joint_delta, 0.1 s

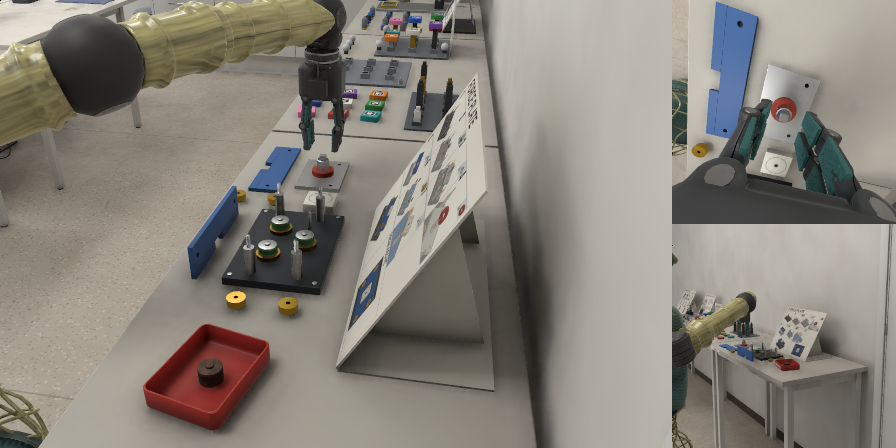R joints 109 -16 72 49 119 85 -19, 802 358 905, 1 0 -100, 98 -18 1, 42. Torso joints 463. Base. Camera 822 -769 1358, 1 87 -50, 100 0 1

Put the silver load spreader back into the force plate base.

R492500496503495491502500 B500500500
